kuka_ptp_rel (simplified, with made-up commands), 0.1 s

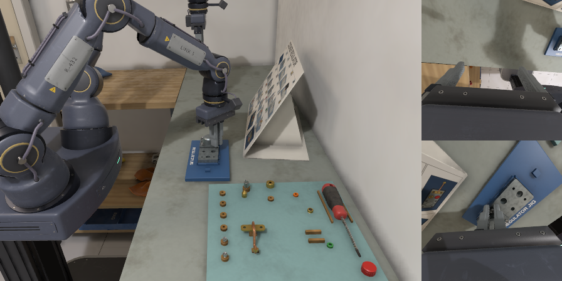R joints -44 57 -18 79 -2 57 81, 480 72 901, 0 0 -100, -72 -69 0, 8. L joints 12 11 -5 80 -18 83 -16, 424 416 1101, 0 0 -100, 0 -100 0, 110. Torso joints 505. Base. Camera 498 -761 1350, -4 88 -47, 100 2 -4

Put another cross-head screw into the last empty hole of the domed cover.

R: GRIP(23.0)
